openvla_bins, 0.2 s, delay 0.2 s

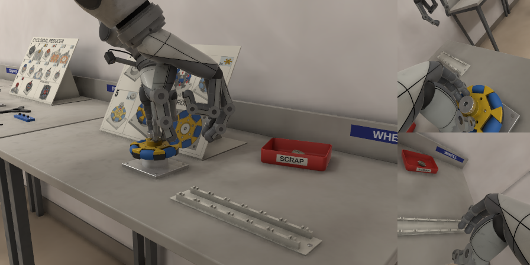R -13 -2 560, 0 97 26, 98 -6 20, 38, tips 14 23 134, 25 78 136, 7 78 135, -11 44 71. L -98 -1 875, 0 96 27, -45 -24 86, 37, tips 14 -24 134, 26 -77 136, 7 -77 136, -11 -43 71. Camera 1114, 0 -96 -26

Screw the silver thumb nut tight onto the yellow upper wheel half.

128 128 128 128 128 128 95 128 128 128 128 128 128 128 128 128 128 128 128 128 128 129 128 105 121 92 128 128 128 128 128 128 128 128 128 128 128 128
